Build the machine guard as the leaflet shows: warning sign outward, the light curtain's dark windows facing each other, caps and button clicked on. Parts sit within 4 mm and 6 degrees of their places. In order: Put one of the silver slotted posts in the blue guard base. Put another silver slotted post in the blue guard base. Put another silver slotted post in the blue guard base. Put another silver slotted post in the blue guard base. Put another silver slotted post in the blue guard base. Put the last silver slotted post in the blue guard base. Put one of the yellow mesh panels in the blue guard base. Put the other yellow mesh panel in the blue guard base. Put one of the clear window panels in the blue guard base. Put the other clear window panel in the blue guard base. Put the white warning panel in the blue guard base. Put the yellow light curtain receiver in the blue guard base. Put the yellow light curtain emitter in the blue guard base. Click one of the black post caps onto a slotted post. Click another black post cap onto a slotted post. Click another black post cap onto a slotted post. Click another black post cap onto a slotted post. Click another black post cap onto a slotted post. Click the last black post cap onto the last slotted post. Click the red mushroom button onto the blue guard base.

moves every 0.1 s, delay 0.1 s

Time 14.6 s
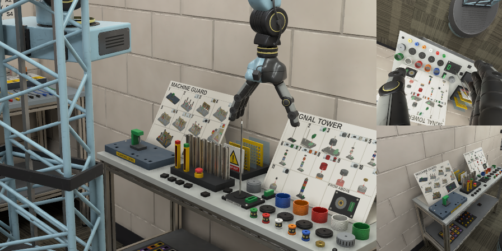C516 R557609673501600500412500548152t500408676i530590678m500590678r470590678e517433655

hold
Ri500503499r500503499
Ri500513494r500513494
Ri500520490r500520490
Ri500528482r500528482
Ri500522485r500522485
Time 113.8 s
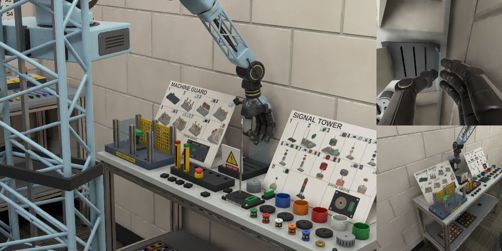C516 R569665801516598513574479563001t500486676i530510678m500510679r470511678e491515746

Rt500504498i500498499m500496498r500499499
Rt500513494i500494497m500492497r500495498
R500497500t500522489i500489495m500488495r500491495
R500491500t500524487i500488494m500486494r500489495
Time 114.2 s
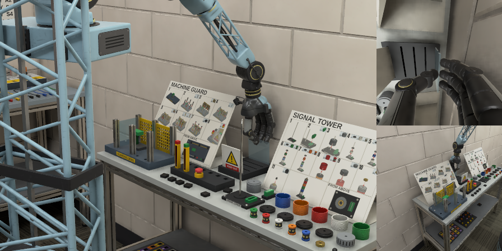C516 R569665801516598513574479563000t500487675i530509678m500509678r470510678e491515746

R500483500t500523488i500488495
R499477499e494479503
R495472498500498500500
R489471494500496500500
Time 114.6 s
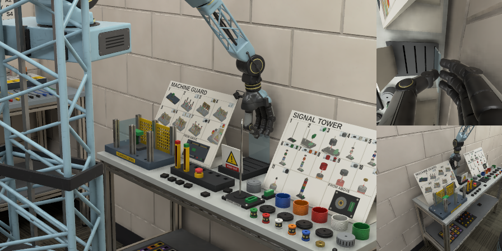C516 R568658801516598513574479564000t500488675i530509677m500509678r470509677e490509746

R479469489499493500500
R468468484499489501500
R455468482499484501500
R447469480499481501500
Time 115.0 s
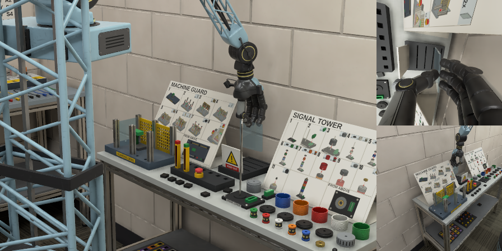C516 R555644795514598516563479575000t500488675i530509677m500509678r470509677e488484743

R442471482499476501500
R441472487498471502500
R441475492498467502500
R440478497498463502500
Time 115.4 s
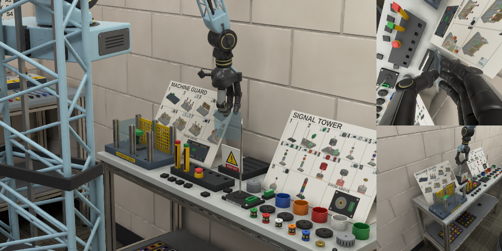C516 R534633789508598518534480592000t500488675i530509677m500509678r470509677e488467737

R441481502497461502500
R442484507497461501500
R441487513498464501500
R442489518499468501500
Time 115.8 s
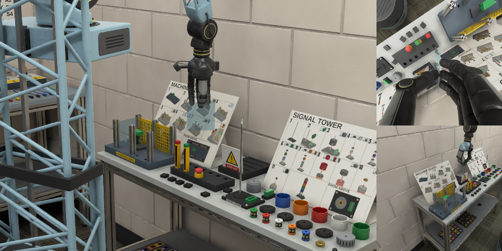C516 R509626791498599517481483597000t500488675i530509677m500509678r470509677e485456733

R443491522499472501500e474495513
R443494526499476500500e469498518
R451496527499481500500
R461498524499486500500
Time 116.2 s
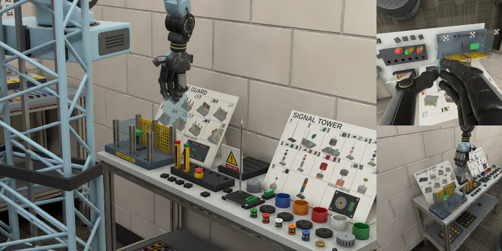C516 R485622801492599514446484583000t500488675i530509677m500509678r470509677e475453737

R475501516499490500500
R484503511500494501500
R492506505
R498507502
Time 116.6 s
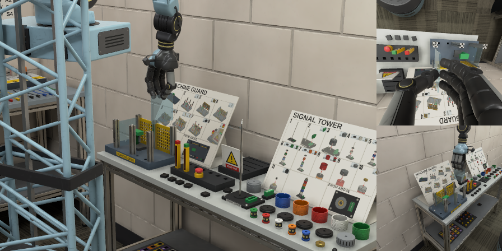C516 R475623807490599512436485575000t500488675i530509677m500509678r470509677e468455742

R501505500500500500500
hold
hold
hold
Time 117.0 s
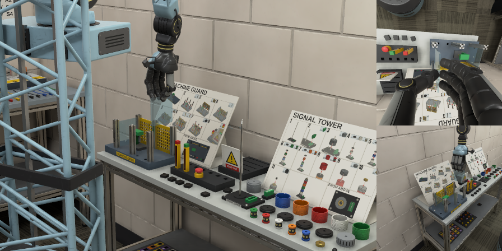C516 R475625807490599512436485575000t500488675i530509677m500509678r470509677e469456743

R500504499501500500500
R499509499502501499500
R499512499
R499511499
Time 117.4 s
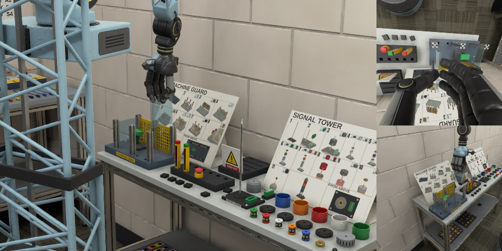C516 R474628807491599513436484575000t500488675i530509677m500509678r470509677e469458744

R500510499
R500508500
R500505500
hold
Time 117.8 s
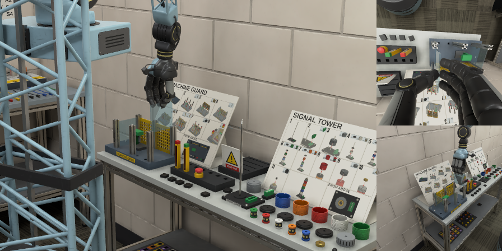C516 R474631807491599513436484575000t500488675i530509677m500509678r470509677e470461745

hold
hold
R500504500
R500510500
R500517500
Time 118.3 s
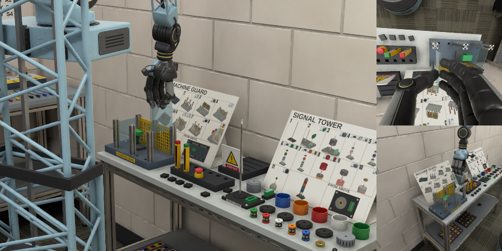C516 R474633807491599513436484575000t500488675i530509677m500509678r470509677e470462745

R501522500
R500527499
R500530499
R500532499
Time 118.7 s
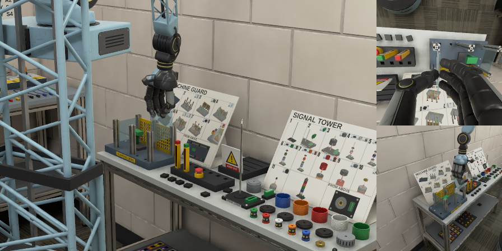C516 R474642807491599513436484575000t500488675i530509677m500509678r470509677e471469748

R500531500
R500528500
R500524499
R500518500
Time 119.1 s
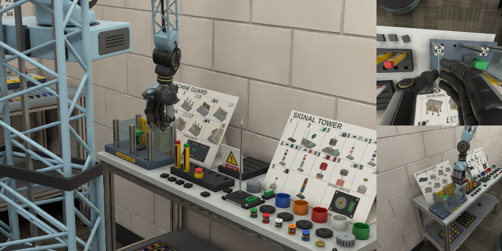C516 R474655807491599513436484575000t500488675i530509677m500509678r470509677e473480751

R500512500
R500506500
hold
hold
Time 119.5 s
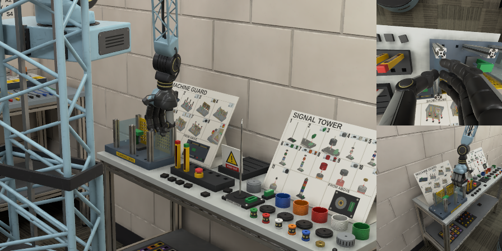C516 R474660807491599513436484575000t500488675i530509677m500509678r470509677e474486752

Rt500517492i500491496m500490496r500491496
R500499500t500506498i500497499m500497499r500497499
Rt500499500i500501500m500501500r500501500
hold
Ri500501500m500501500r500501500
R500498500t500499500
R500495500t500497500i500503500m500503500r500503500
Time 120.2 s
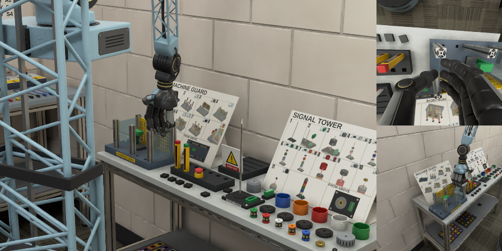C516 R474659807491599513436484575002t500486675i530511678m500511678r470511678e474485752

R500492500t500496499i500504499m500504499r500504499
R500487500
R501483499t500498500i500504500m500504500r500503500
R505481497500503500500r500502501
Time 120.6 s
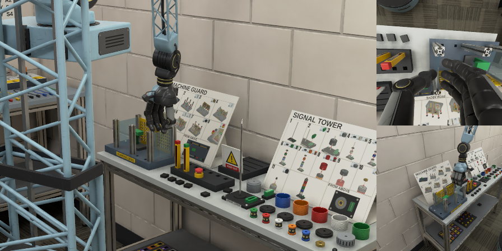C516 R474655807491599514436484575009t500482675i530514677m500514678r470515677e473482751

R511482495500506501500t500499501i500502501
R520486491500513501500r500501501
R530492486500519501500m500501500
R542497480501527501500
